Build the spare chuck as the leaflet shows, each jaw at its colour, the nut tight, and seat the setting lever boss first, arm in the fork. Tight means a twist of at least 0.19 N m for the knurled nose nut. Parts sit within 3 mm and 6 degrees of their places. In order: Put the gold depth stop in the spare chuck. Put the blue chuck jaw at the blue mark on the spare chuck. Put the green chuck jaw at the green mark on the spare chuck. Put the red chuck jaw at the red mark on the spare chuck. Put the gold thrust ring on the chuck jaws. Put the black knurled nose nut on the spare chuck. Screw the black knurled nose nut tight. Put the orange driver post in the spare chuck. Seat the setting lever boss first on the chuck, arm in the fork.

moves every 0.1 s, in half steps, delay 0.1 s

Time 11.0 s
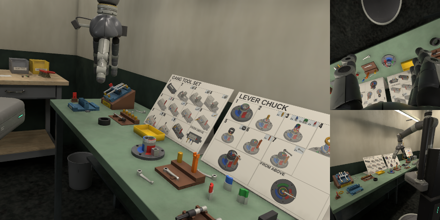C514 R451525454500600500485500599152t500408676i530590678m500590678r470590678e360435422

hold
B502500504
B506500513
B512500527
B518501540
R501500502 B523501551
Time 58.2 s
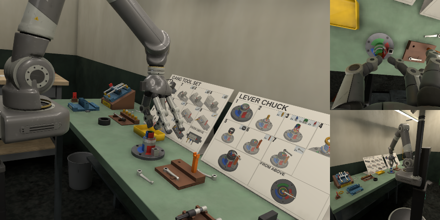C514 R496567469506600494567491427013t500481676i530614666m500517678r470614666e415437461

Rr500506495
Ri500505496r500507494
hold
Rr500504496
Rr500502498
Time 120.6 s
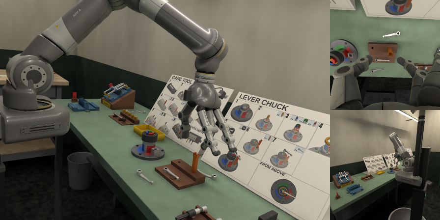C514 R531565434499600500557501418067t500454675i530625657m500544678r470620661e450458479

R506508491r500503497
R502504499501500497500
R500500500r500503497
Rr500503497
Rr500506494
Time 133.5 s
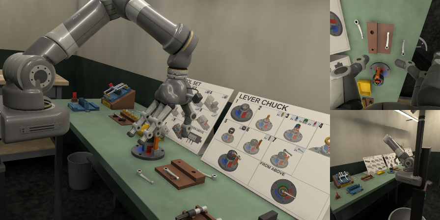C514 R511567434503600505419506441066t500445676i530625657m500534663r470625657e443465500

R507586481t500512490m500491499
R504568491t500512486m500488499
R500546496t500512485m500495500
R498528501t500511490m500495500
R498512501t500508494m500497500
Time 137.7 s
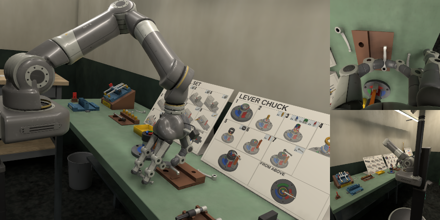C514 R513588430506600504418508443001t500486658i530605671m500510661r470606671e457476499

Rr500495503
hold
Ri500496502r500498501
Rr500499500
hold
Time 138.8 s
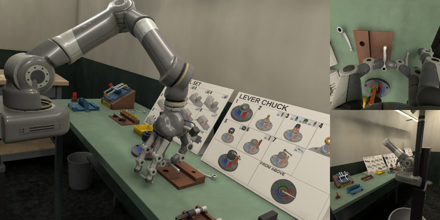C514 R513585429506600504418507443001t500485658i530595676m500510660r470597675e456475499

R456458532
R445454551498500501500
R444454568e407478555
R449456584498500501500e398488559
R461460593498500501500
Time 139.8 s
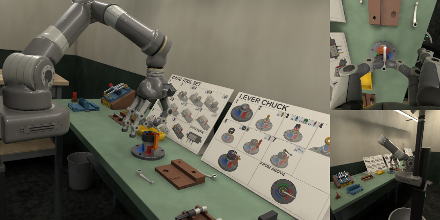C514 R496568465506600501418505443001t500485658i530595677m500510660r470594676e416470520

R505512508
R502506503
hold
hold
hold
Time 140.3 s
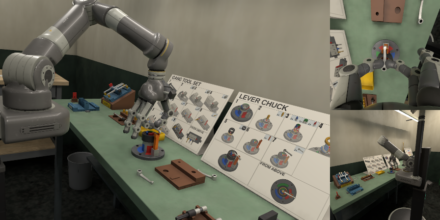C514 R497570467506600501418505443001t500485658i530595677m500510660r470594676e416471521

hold
R499506498500502500500
R501512497
R502516499
R502518499
R500516500
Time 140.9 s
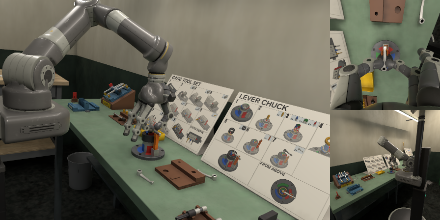C514 R497573467506600501418505443001t500485658i530595677m500510660r470594676e418472522

R500510500
hold
hold
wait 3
Rt500502498m500497498
Rt500500499m500499500
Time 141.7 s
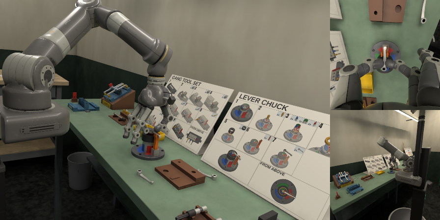C514 R497575466506600501418506443001t500485658i530595677m500510660r470594676e419473522

R500498500t500498500m500502500
R500496500t500497500m500503500
R500490500t500496500m500505500
R500482500t500489501i500515492m500513500r500514493
R500470500t500482501i500519489m500520500r500517491
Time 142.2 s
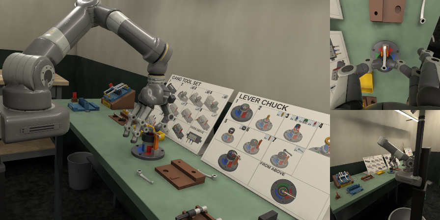C514 R497573466506600501418506443008t500482658i530595676m500513660r470594676e418473522

R498462501i500519489r500521488
R496464500499502503500i500516489r500515490
R494466501i500512491r500512491
R493452500499500506500i500508493r500509493
R489436497t500499500r500507495
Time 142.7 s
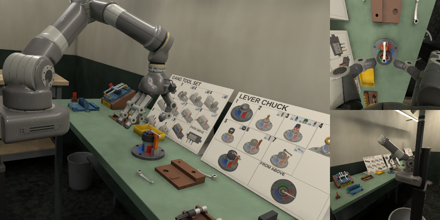C514 R496564467505600501417505444043t500466659i530620661m500532660r470618662e414469520

R489432497499500506500
R489438497i500504496
R494458499
R496478498500500504500r500501499
hold
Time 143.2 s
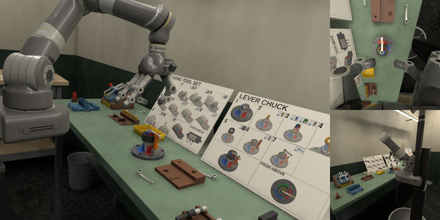C514 R493548466501600500417501444044t500465658i530621660m500532660r470623658e408464516

Rr500502498
R500500500
hold
hold
hold
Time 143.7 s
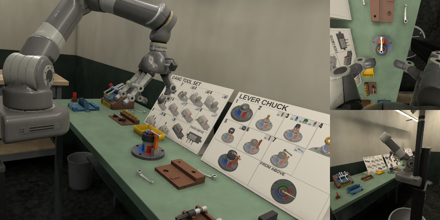C514 R493547466500600500417500444044t500465658i530621660m500532660r470623659e409463515

Rr500503497
hold
hold
hold
hold
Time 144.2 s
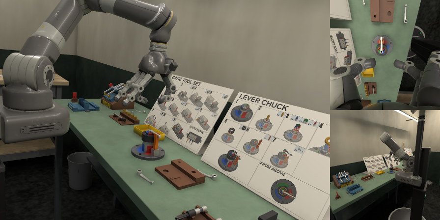C514 R493547466500600500417500444044t500465658i530621660m500532660r470623659e409463515

done
